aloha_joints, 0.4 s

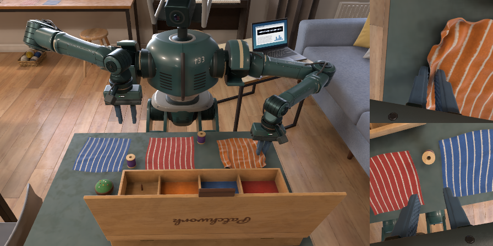R joints 143 50 -119 127 -56 83 -114, 323 -187 182, 0 0 -100, 0 -100 0, 35. L joints 69 82 -74 135 -93 85 -128, 309 293 13, 0 -7 -100, 0 -100 7, 11. Torso joints 254. Base. Camera 1060 -10 746, -79 2 -62, 2 100 0
[1.202, 1.432, -1.300, 2.351, -1.630, 1.479, -2.230, 0.10, 2.498, 0.868, -2.084, 2.209, -0.977, 1.448, -1.988, 0.32, 0.254, 0.000, 0.000, 0.000]

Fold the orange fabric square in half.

[1.197, 1.410, -1.302, 2.357, -1.630, 1.466, -2.205, 0.03, 2.498, 0.867, -2.083, 2.208, -0.976, 1.448, -1.988, 0.32, 0.254, 0.000, 0.000, 0.000]
